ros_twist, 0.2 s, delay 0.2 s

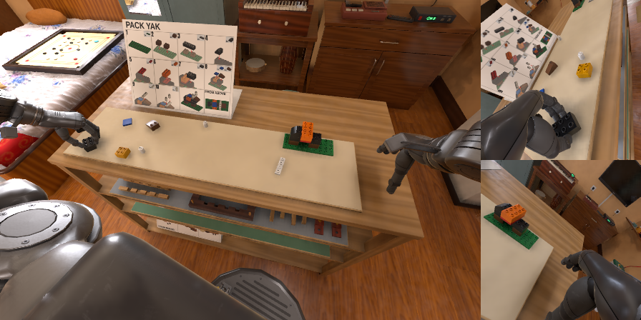R 500 -137 111, 0 0 -100, 97 24 0, 96, tips 15 -12 123, 21 106 124, 4 106 125, -13 107 122, -28 104 102. L 250 728 29, 0 0 -100, -85 53 0, 26, tips 15 -26 124, 24 -68 125, 6 -67 125, -10 -40 64, -21 -39 57. Base. Head 28 50. Camera 95 38 533, 51 30 -81, 47 -88 -3

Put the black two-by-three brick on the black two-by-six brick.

right_twist: {linear: {x: 0.000, y: 0.000, z: 0.000}, angular: {x: 0.00, y: 0.00, z: 0.00}}
right_gripper: {position: 0.096}
right_thumb: {thumb_x: 0.000, thumb_y: 0.000, thumb_z: 0.000}
right_index: {index_x: 0.000, index_y: 0.000, index_z: 0.000}
right_middle: {middle_x: 0.000, middle_y: 0.000, middle_z: 0.000}
right_ring: {ring_x: 0.000, ring_y: 0.000, ring_z: 0.000}
right_little: {little_x: 0.000, little_y: 0.000, little_z: 0.000}
left_twist: {linear: {x: -0.002, y: -0.002, z: 0.030}, angular: {x: 0.00, y: 0.00, z: 0.00}}
left_gripper: {position: 0.011}
left_thumb: {thumb_x: 0.000, thumb_y: 0.000, thumb_z: 0.000}
left_index: {index_x: -0.002, index_y: 0.008, index_z: -0.003}
left_middle: {middle_x: 0.000, middle_y: 0.000, middle_z: 0.000}
left_ring: {ring_x: 0.000, ring_y: 0.000, ring_z: -0.007}
left_little: {little_x: 0.004, little_y: -0.005, little_z: -0.008}
cmd_vel: {linear: {x: 0.000, y: 0.000}, angular: {z: 0.00}}
head: {pan: 0.00, tilt: 0.00}
